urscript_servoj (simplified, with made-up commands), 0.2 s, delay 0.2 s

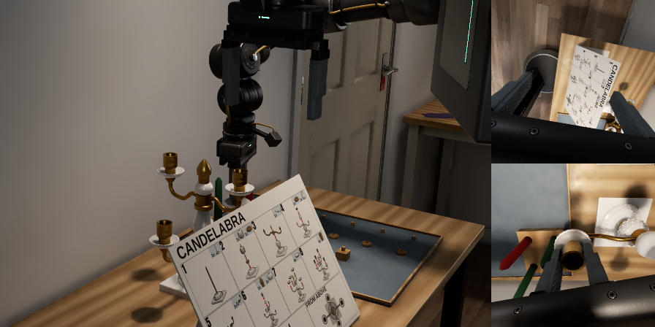R joints 77 37 -100 96 -73 -13 162, 498 -276 977, 0 0 -100, 25 97 0, 29. L joints 139 42 -121 127 -72 30 -130, 419 294 1308, 0 0 -100, 87 -50 -1, 110. Torso joints 930. Camera 399 1167 1507, 5 -95 -31, -100 -7 3
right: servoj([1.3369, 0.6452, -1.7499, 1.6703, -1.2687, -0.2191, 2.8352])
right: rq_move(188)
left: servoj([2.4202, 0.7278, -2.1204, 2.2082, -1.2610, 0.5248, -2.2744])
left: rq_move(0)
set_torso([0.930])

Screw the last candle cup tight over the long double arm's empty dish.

right: servoj([1.3365, 0.6445, -1.7507, 1.6707, -1.2666, -0.2190, 2.8192])
right: rq_move(156)
left: servoj([2.4205, 0.7267, -2.1196, 2.2085, -1.2607, 0.5253, -2.2729])
